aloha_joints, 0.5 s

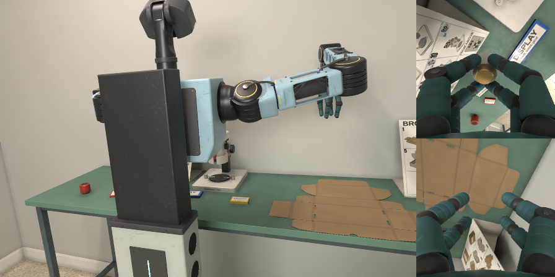R joints 133 76 -118 89 99 -104 -4, 440 -465 1099, 0 0 -100, 96 27 0, 40, tips 19 -28 131, 19 28 131, -19 28 131, -19 -28 131. L joints 95 46 -88 106 94 -94 92, 457 162 1010, 1 0 -100, -85 -52 -1, 7, tips 19 10 130, 19 -13 131, -19 -7 129, -19 6 129. Torso joints 701. Base. Camera -748 -400 1262, 92 33 -20, 32 -94 -7
[1.654, 0.799, -1.539, 1.856, 1.643, -1.640, 1.610, 0.06, 0.019, 0.010, 0.130, 0.019, -0.013, 0.131, -0.019, -0.007, 0.129, -0.019, 0.006, 0.129, 2.320, 1.334, -2.051, 1.557, 1.731, -1.820, -0.069, 0.36, 0.019, -0.028, 0.131, 0.019, 0.028, 0.131, -0.019, 0.028, 0.131, -0.019, -0.028, 0.131, 0.701, 0.000, 0.000, 0.000]

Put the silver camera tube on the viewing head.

[1.754, 0.696, -1.464, 1.761, 1.737, -1.759, 1.754, 0.00, 0.018, -0.001, 0.125, 0.019, 0.006, 0.121, -0.019, 0.008, 0.122, -0.019, -0.008, 0.121, 2.319, 1.333, -2.051, 1.556, 1.731, -1.820, -0.071, 0.36, 0.019, -0.028, 0.131, 0.019, 0.028, 0.131, -0.019, 0.028, 0.132, -0.019, -0.028, 0.131, 0.701, 0.000, 0.000, 0.000]
